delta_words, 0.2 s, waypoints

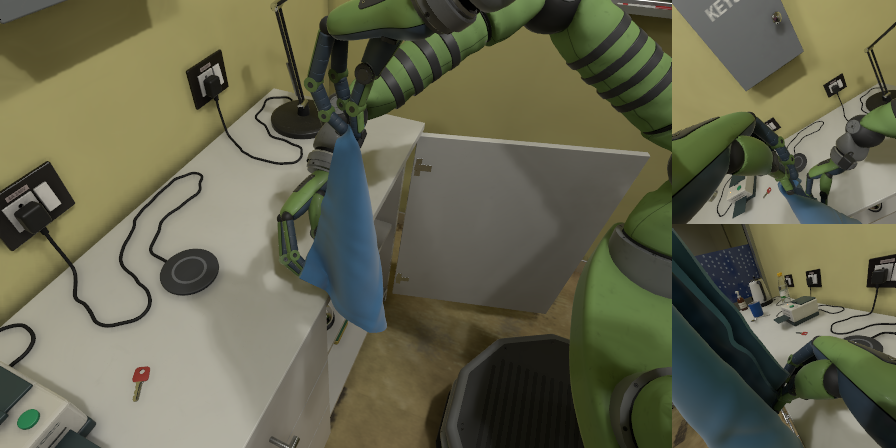R -17 502 390, 29 69 -66, -92 0 -40, 4, tips 15 34 147, 22 53 142, 6 54 143. L 16 247 402, -16 98 7, 90 18 -40, 0, tips 11 -30 146, 24 -40 143, 5 -46 145. Camera 1379, 0 72 70, 100 0 0

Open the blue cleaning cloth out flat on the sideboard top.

R right 0 open 1t500498500i501500501m500500500 L right 0t505464494i493517489m500514493
